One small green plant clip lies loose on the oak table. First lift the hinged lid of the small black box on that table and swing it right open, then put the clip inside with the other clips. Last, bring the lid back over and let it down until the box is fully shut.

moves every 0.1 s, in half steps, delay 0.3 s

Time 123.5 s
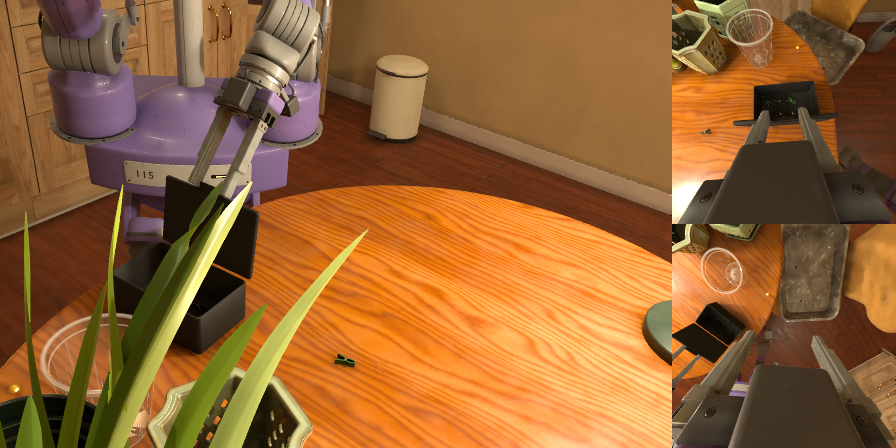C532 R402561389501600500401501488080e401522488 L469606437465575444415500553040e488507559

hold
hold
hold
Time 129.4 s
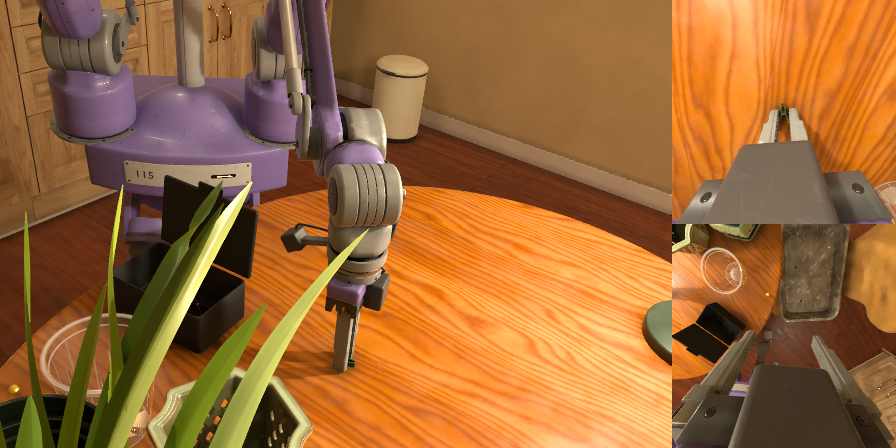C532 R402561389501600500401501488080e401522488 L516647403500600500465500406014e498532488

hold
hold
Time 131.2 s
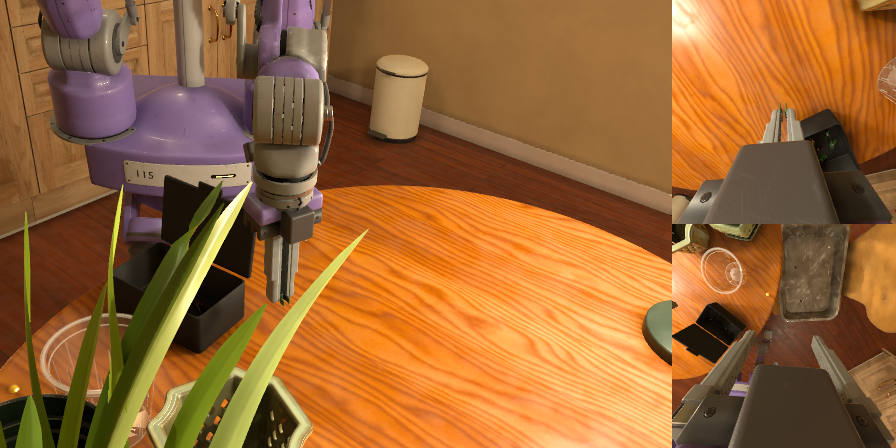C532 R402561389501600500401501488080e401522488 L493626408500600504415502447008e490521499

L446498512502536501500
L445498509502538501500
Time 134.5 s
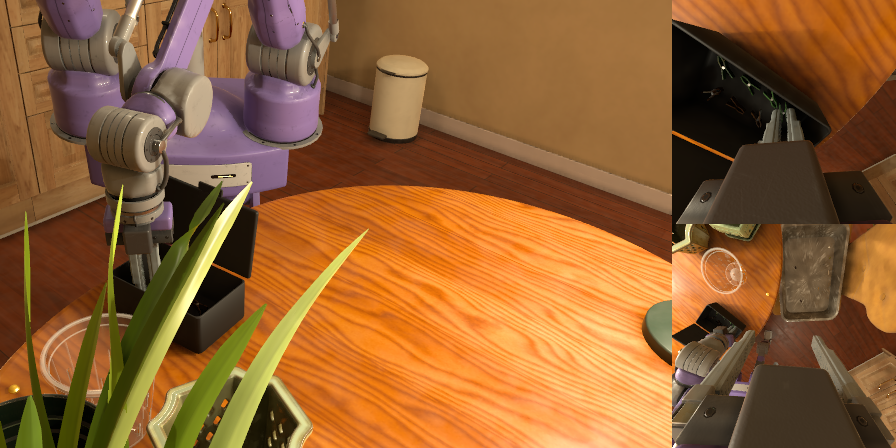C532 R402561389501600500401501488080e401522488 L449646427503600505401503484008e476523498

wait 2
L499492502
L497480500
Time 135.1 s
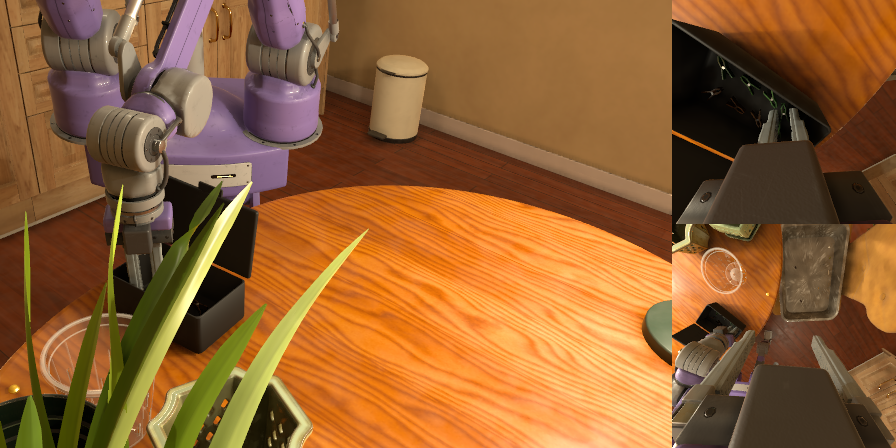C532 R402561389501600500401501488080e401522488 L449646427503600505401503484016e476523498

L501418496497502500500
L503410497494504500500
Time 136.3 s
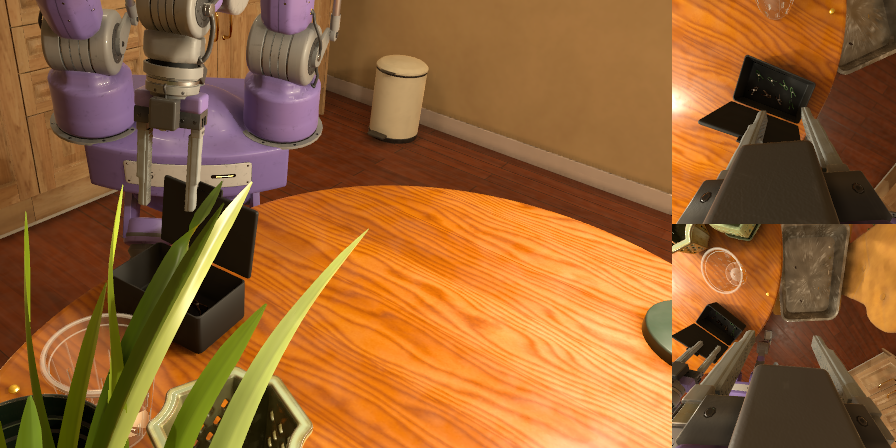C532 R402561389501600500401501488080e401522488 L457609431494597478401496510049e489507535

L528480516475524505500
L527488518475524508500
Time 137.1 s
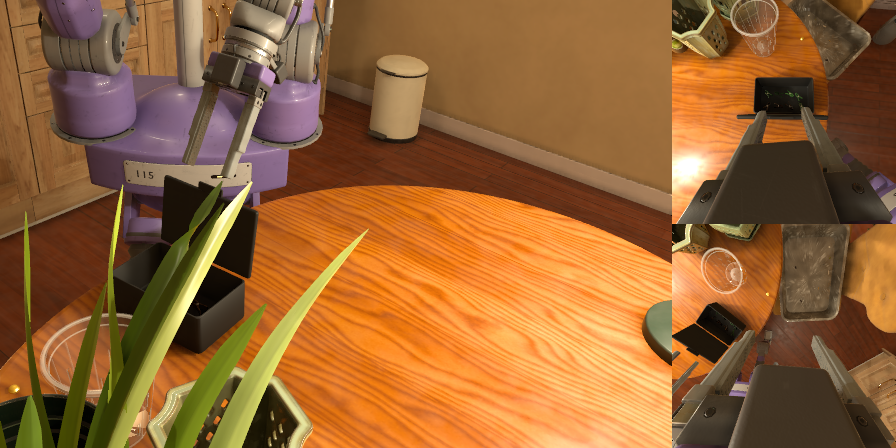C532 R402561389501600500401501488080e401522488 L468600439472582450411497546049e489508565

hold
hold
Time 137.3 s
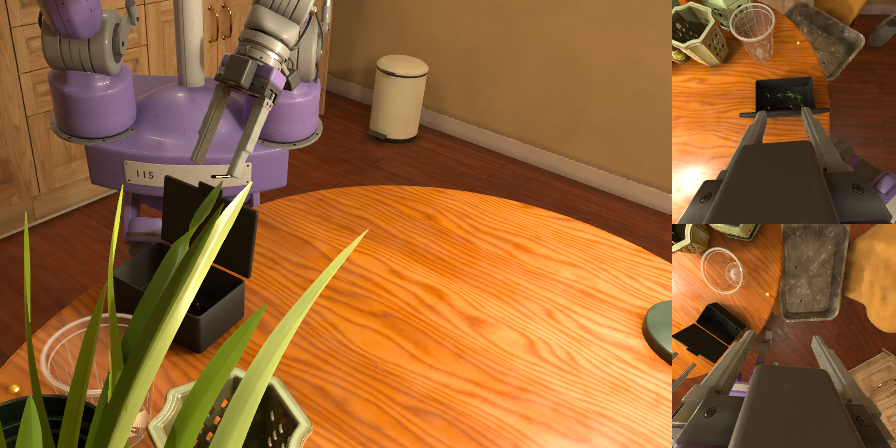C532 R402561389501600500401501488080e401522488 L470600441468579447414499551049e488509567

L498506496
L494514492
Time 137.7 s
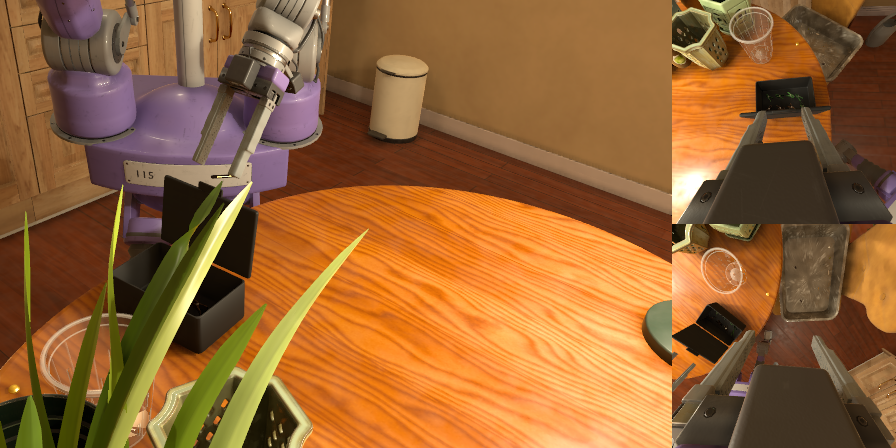C532 R402561389501600500401501488080e401522488 L470601441467578447415500552049e487509567

L490520487
L495516490
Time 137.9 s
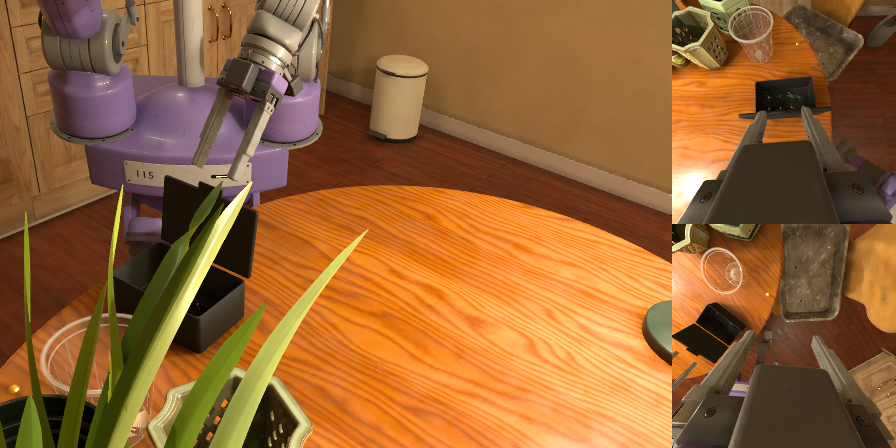C532 R402561389501600500401501488080e401522488 L470602440467578447415500552049e488509565

L497508495
hold
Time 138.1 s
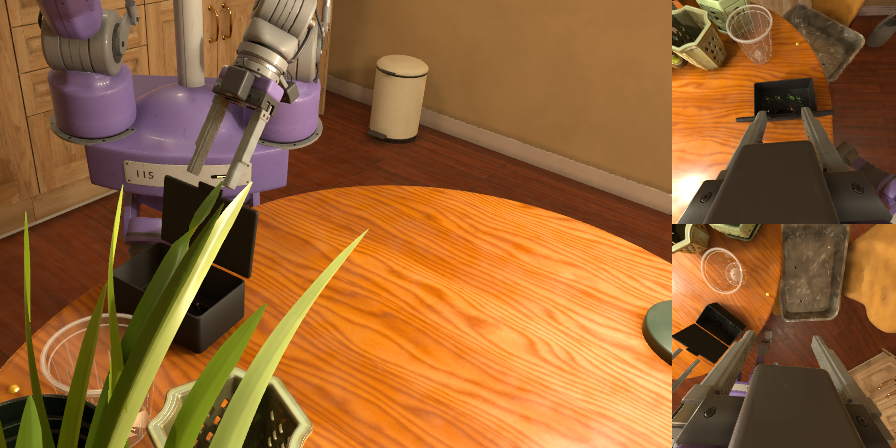C532 R402561389501600500401501488080e401522488 L468604438467578447415500552049e488508562

L500500500
L500500500500500500497
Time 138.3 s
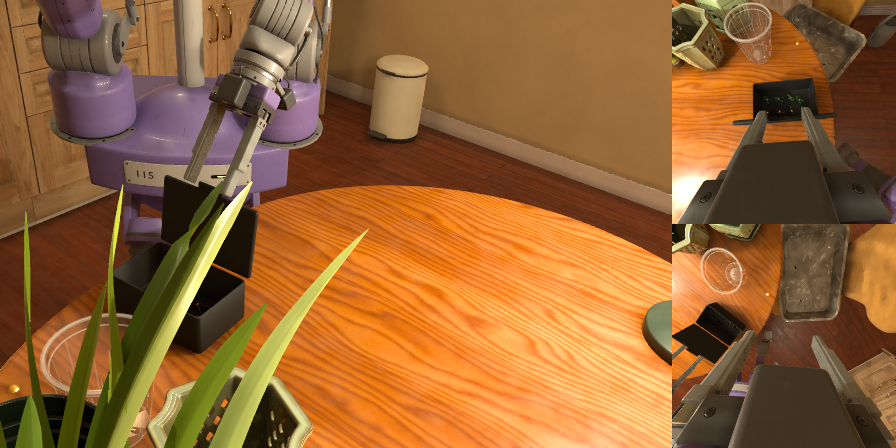C532 R402561389501600500401501488080e401522488 L468606437467578447415500552049e488507559

L500500500500500500496
L500500500500500500509
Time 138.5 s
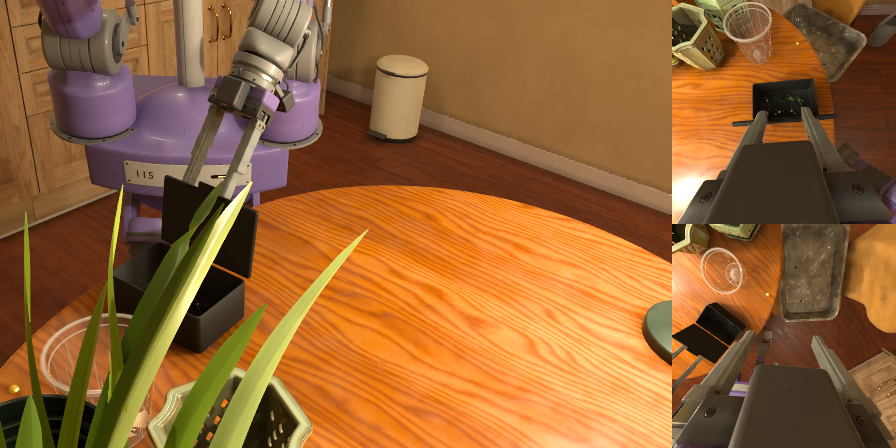C532 R402561389501600500401501488080e401522488 L468606437467578447415500552049e489507559

L500500500500500500497
L500500500500500500497
hold
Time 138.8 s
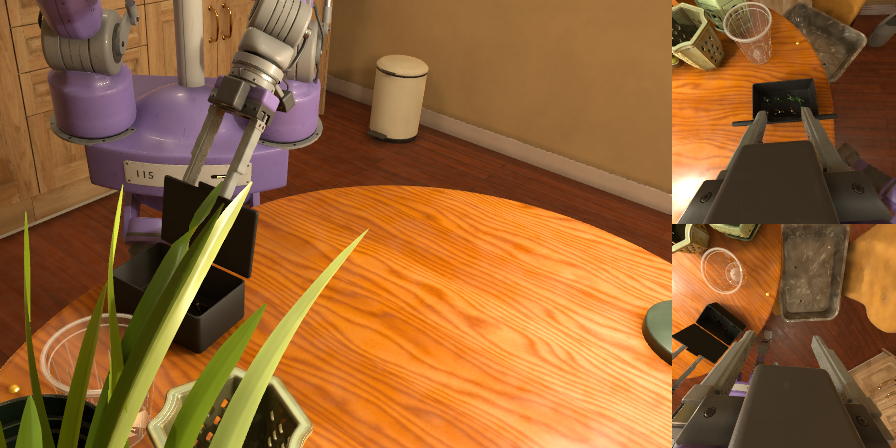C532 R402561389501600500401501488080e401522488 L468606437467578447415500552045e489507559

L500500500500500500497
hold
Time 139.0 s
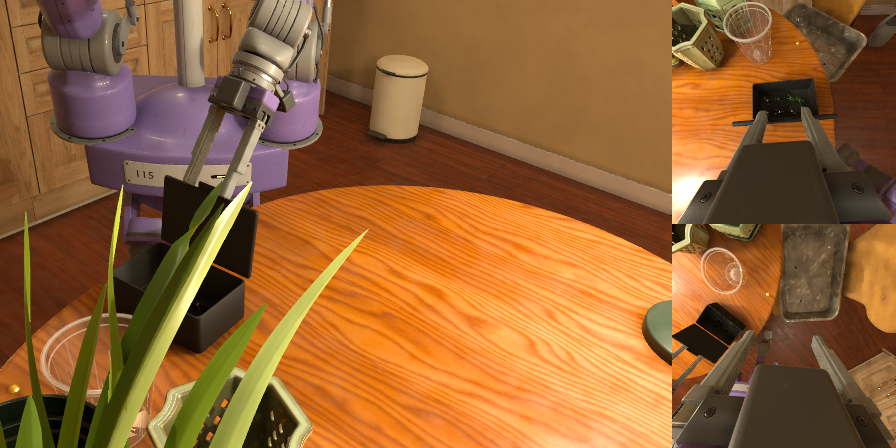C532 R402561389501600500401501488080e401522488 L468606437467578447415500552048e489507559

hold
L500500500500500500497
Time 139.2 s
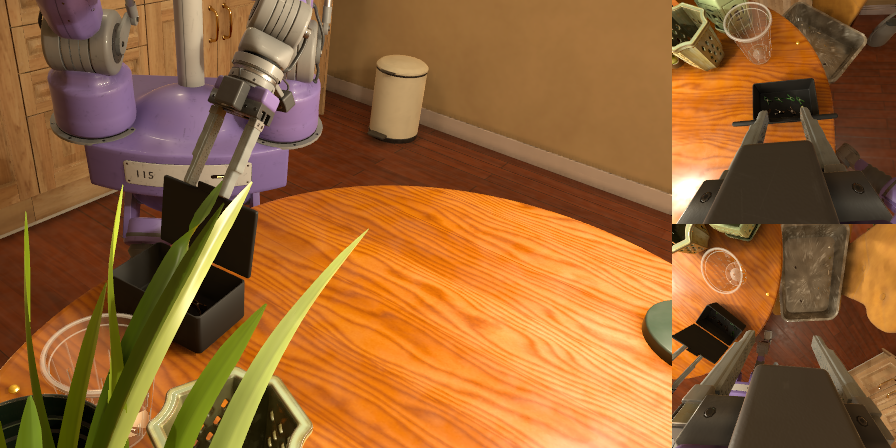C532 R402561389501600500401501488080e401522488 L468606437467578447415500552045e489507559

hold
hold
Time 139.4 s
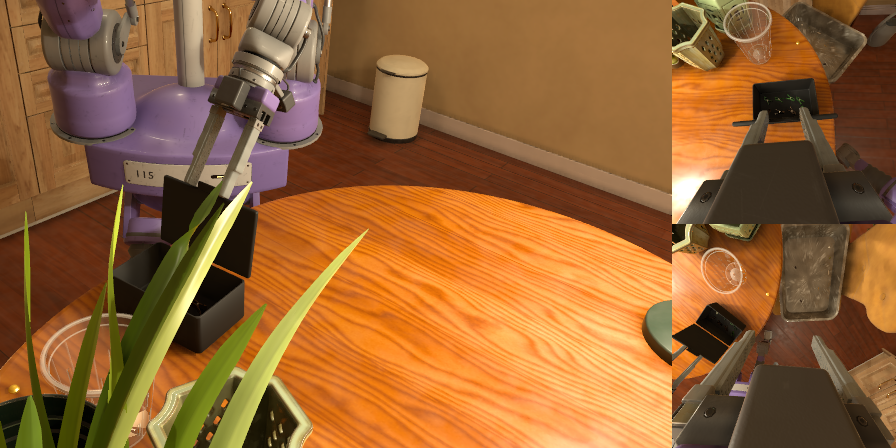C532 R402561389501600500401501488080e401522488 L468606437467578447415500552041e489507559

L500500500500500500496
L500500497503500500509
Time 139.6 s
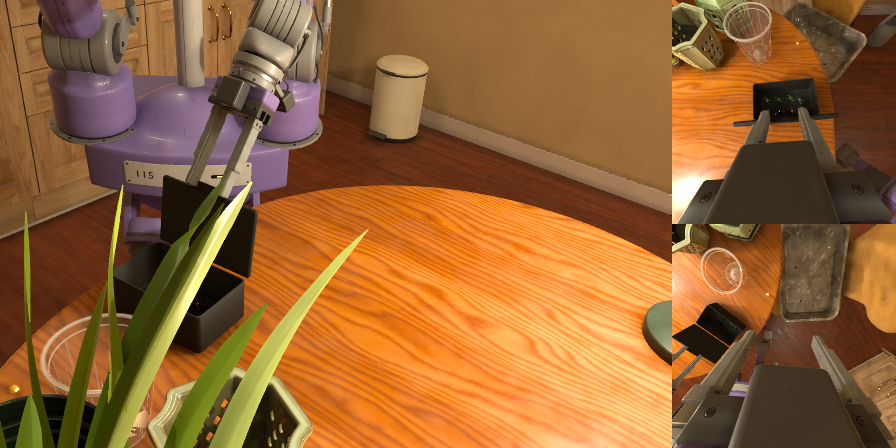C532 R402561389501600500401501488080e401522488 L468606437467578447415500552040e489507559

L497500495505500497500
L493500489511500493500
L492500485518500491500
L487500481523500488500
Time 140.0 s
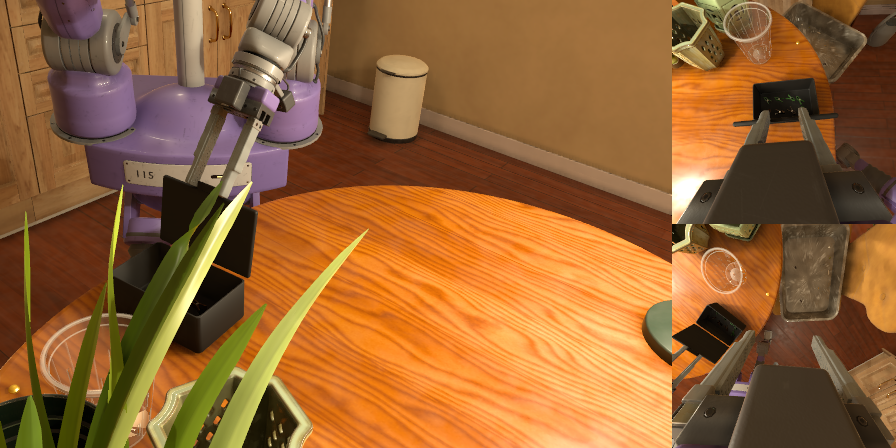C532 R402561389501600500401501488080e401522488 L468606437467578447415500552040e489507558

L485502477527500484500
L484504476528500482500
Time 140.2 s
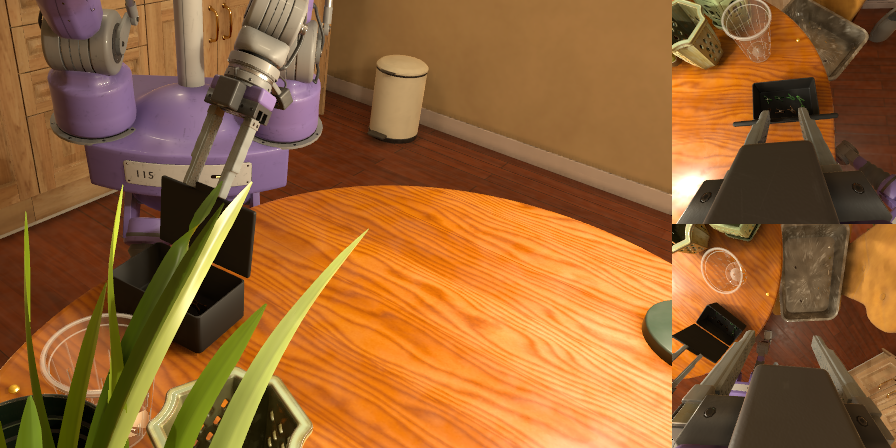C532 R402561389501600500401501488080e401522488 L467606436470581450414500552040e489507557

L485504474531500482500
L487508476531500482500
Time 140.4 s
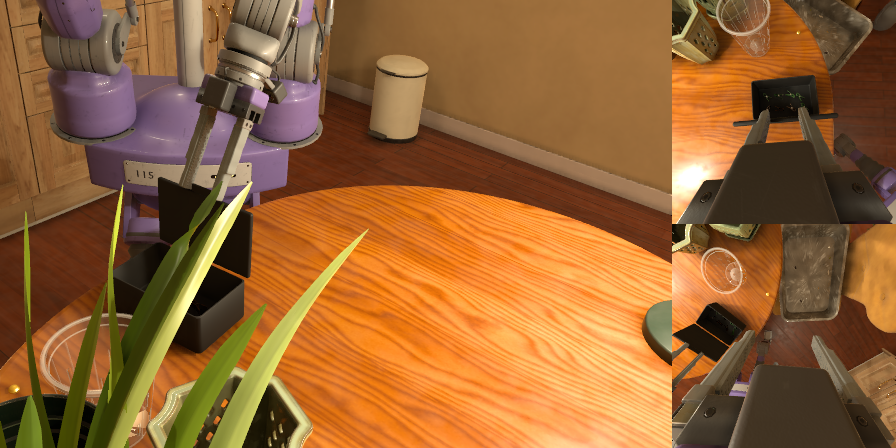C532 R402561389501600500401501488080e401522488 L466606434474587457414499552040e490507552

L485510474530500483500
L485512474530500483500
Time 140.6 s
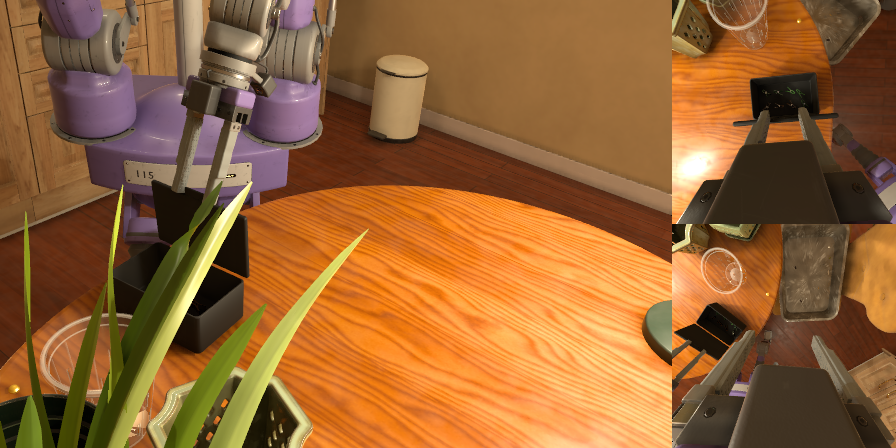C532 R402561389501600500401501488080e401522488 L464606431480592467414500552040e490507544

L482514475531500482500
L482518475531500482500
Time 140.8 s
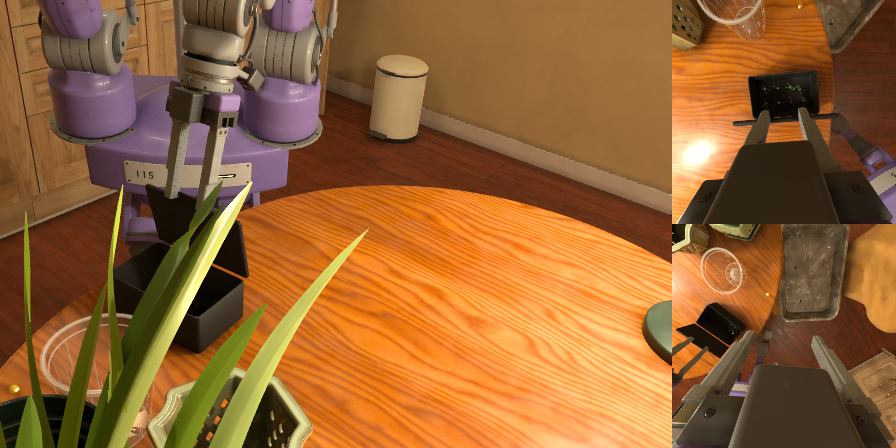C532 R402561389501600500401501488080e401522488 L462607428487597479414500552040e489507535

L479522472531500482500
L477530468530500483500
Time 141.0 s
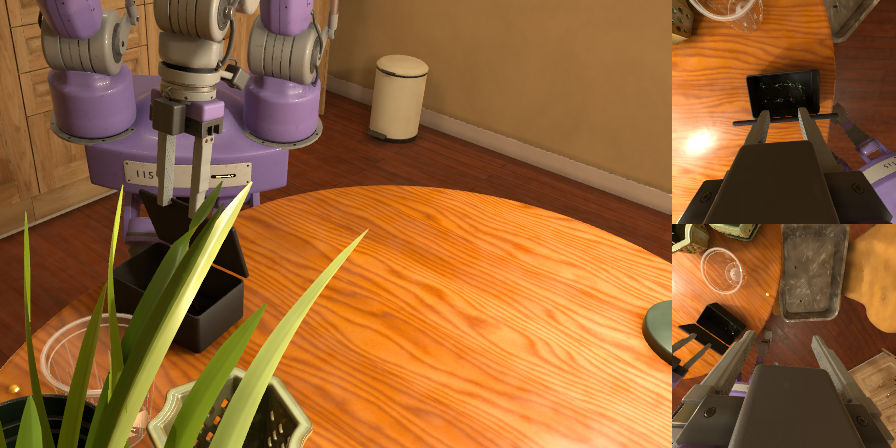C532 R402561389501600500401501488080e401522488 L461608426494599490414500551040e487509525

L477540465527502484500
L480554462520500488500
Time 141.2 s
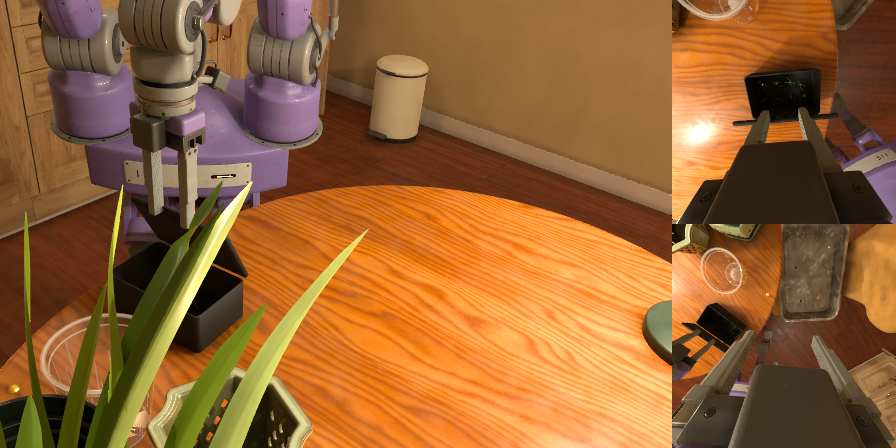C532 R402561389501600500401501488080e401522488 L459610423501600502414500551040e484513515

L481564463511500493500
L486566473504500498500
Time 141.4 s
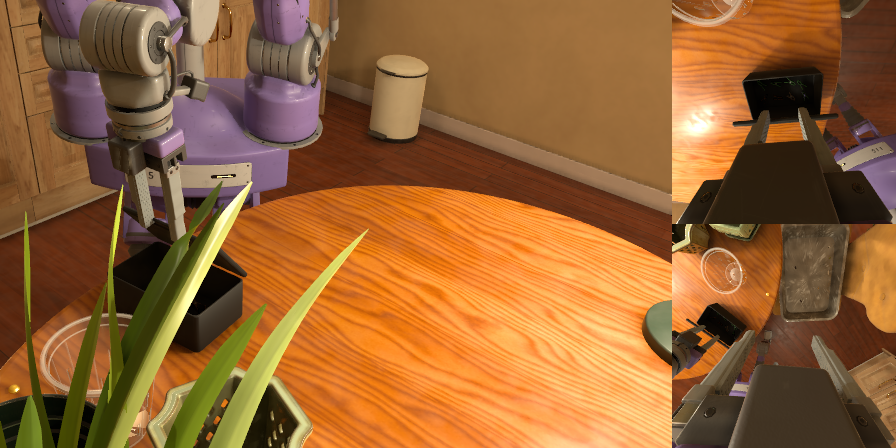C532 R402561389501600500401501488080e401522488 L456613419508599513414500551040e480518504

L492562485
L495546493
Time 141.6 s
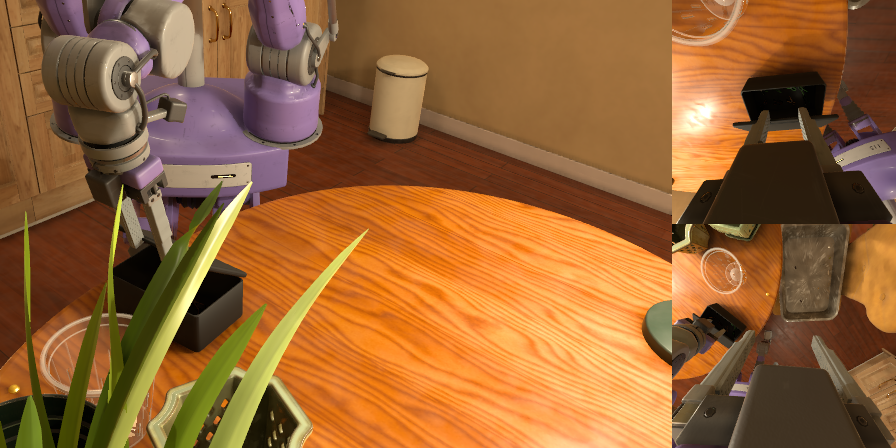C532 R402561389501600500401501488080e401522488 L454619415513597522414500551040e476525495

L498528496500500500515
L500512497500500500509
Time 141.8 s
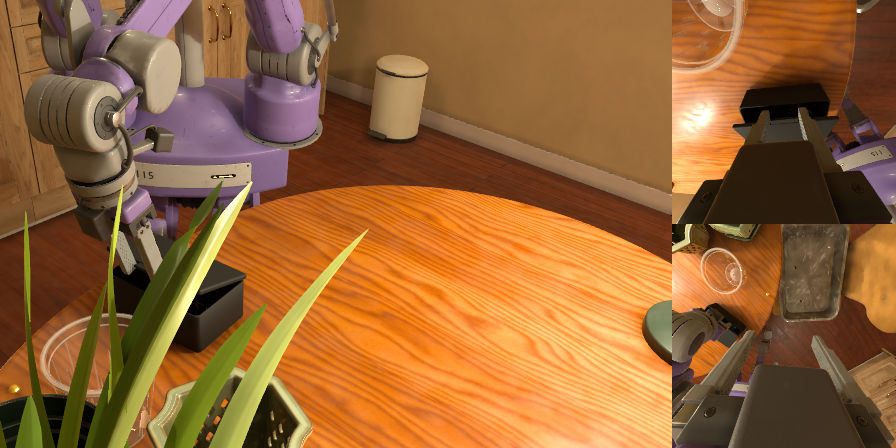C532 R402561389501600500401501488080e401522488 L452626412514596524414500551040e473531489

hold
hold
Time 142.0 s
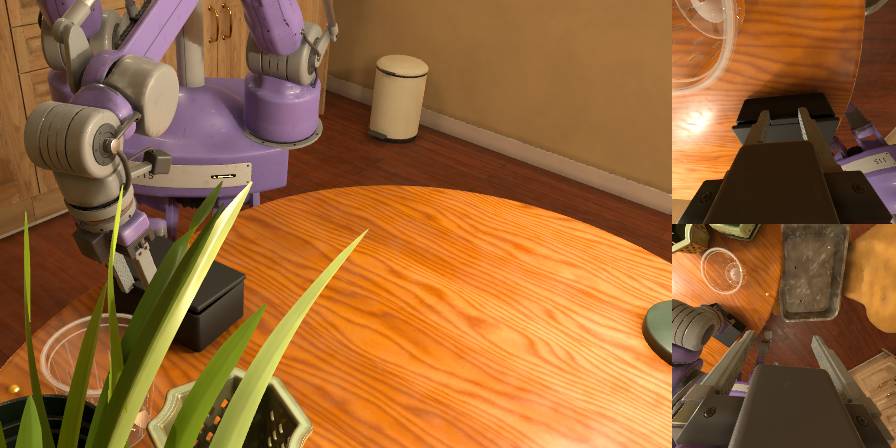C532 R402561389501600500401501488080e401522488 L451632411514596524414500551040e473533487

L500498500
L498484496
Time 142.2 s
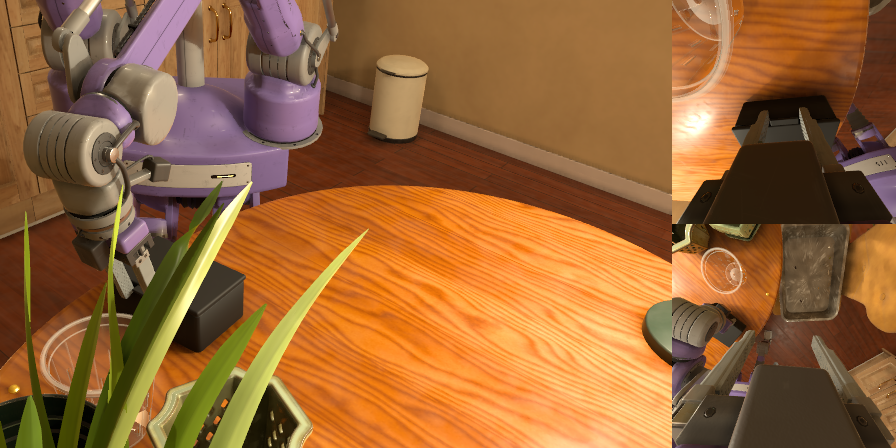C532 R402561389501600500401501488080e401522488 L451633411514596524414500551049e472534486

L495468493499500502531
L497448503490500505500
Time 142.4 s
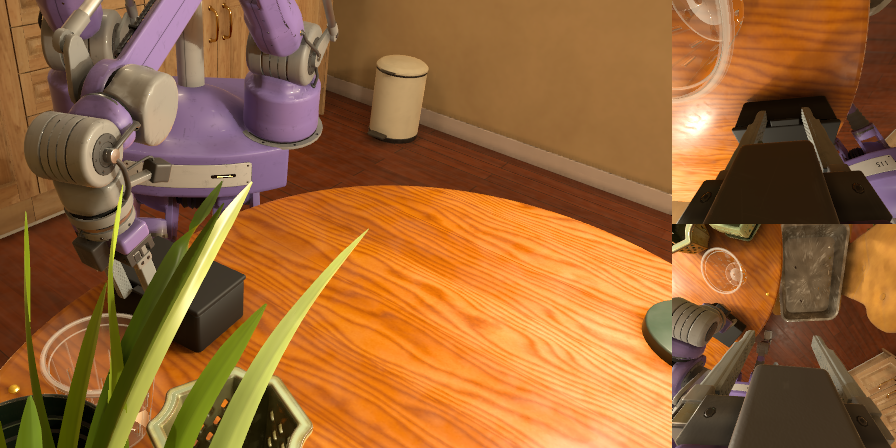C532 R402561389501600500401501488080e401522488 L451633411514596524414500551049e472534486

L503434518481500510500
L507434532474500515500
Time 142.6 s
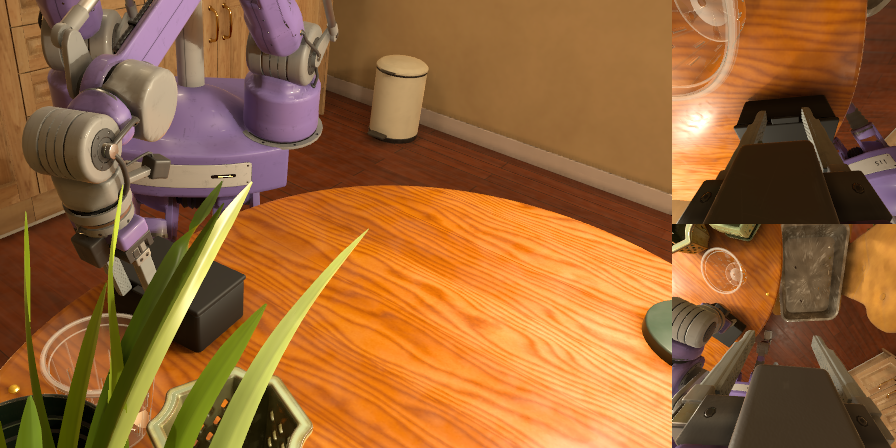C532 R402561389501600500401501488080e401522488 L451631410514596524414500551049e472534486

L509442539473500516500
L507458532478500513500
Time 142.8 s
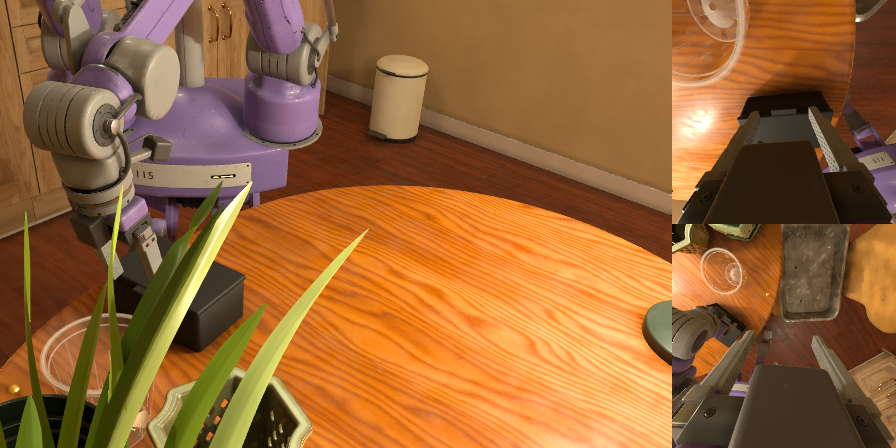C532 R402561389501600500401501488080e401522488 L451625411511598519414500551076e473530489

L504472519487500510500
L502486510493500505500
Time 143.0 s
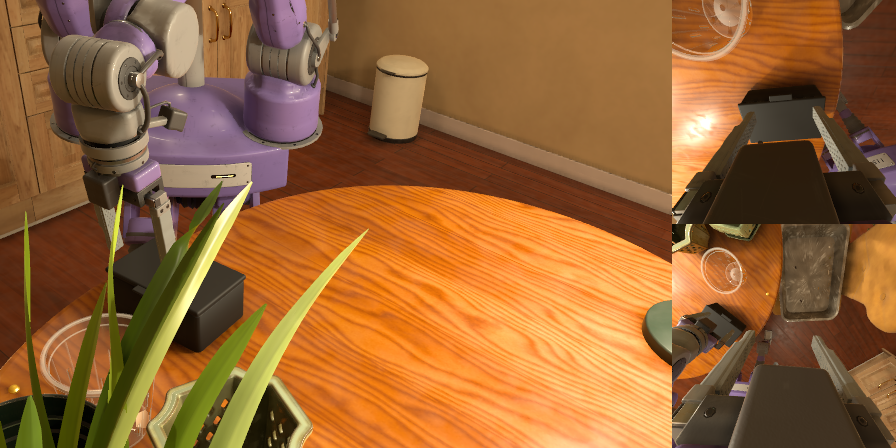C532 R402561389501600500401501488080e401522488 L452618415505599509414500551080e477522499

hold
hold
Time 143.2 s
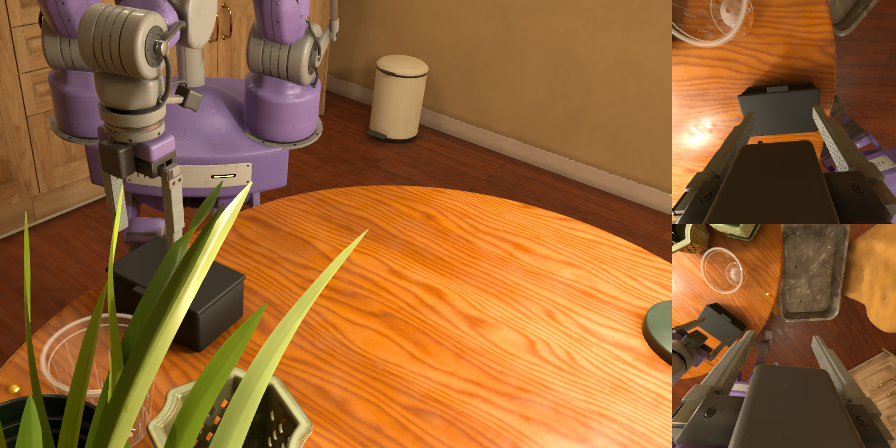C532 R402561389501600500401501488080e401522488 L453613418501600502414500552080e480516508

hold
hold
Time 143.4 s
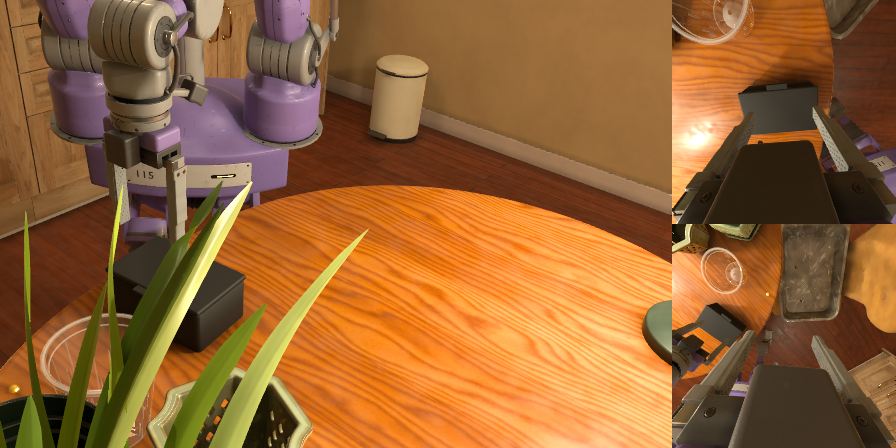C532 R402561389501600500401501488080e401522488 L453612419499600500414500552080e482515511

hold
hold
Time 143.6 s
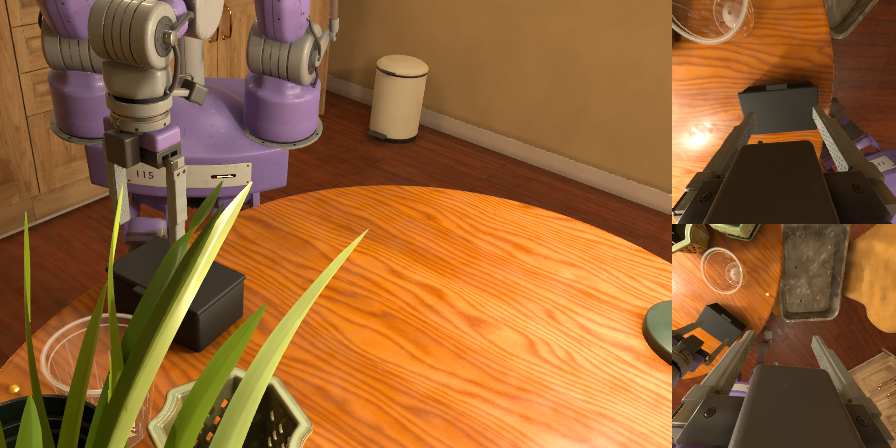C532 R402561389501600500401501488080e401522488 L453612419499600500414500551080e482514511

hold
hold
